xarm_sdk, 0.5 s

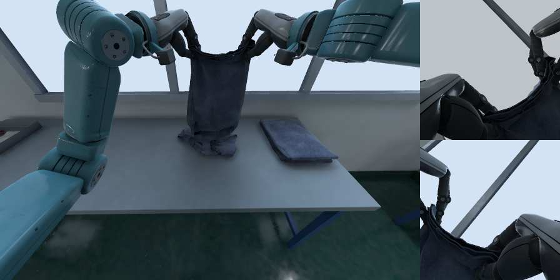R 595 -89 493, 64 40 -66, 61 27 75, 0, tips 13 37 126, 22 50 126, 3 53 127. L 594 40 494, 63 -40 -66, -61 27 -75, 0, tips 14 -39 124, 23 -52 126, 3 -49 124. Base. Head 0 40. Camera 160 0 556, 77 0 -64, 0 -100 0
right.set_servo_cartesian([594.8, -88.6, 493.5, 131.5, -3.8, 118.7])
right.set_gripper_position(0)
right.move_thumb(13.3, 36.8, 125.8)
right.move_index(22.3, 50.3, 125.7)
right.move_middle(2.7, 52.9, 126.7)
left.set_servo_cartesian([594.5, 40.3, 493.7, -131.6, -4.0, -118.8])
left.set_gripper_position(0)
left.move_thumb(14.3, -39.5, 124.0)
left.move_index(22.6, -52.1, 126.1)
left.move_middle(2.9, -48.5, 124.4)
base.move(0.0, 0.0, 0.0)
head.move(0.0, 40.0)

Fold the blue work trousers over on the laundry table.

right.set_servo_cartesian([636.7, -90.0, 593.7, 133.1, -3.8, 119.1])
right.move_thumb(18.1, 71.1, 110.3)
right.move_index(18.1, 29.2, 115.3)
right.move_middle(4.7, 40.5, 119.8)
left.set_servo_cartesian([636.8, 40.4, 590.4, -133.2, -4.1, -119.2])
left.move_thumb(18.6, -67.9, 110.9)
left.move_index(18.4, -30.0, 115.1)
left.move_middle(4.6, -41.3, 120.3)
base.move(0.1, 0.0, 0.0)
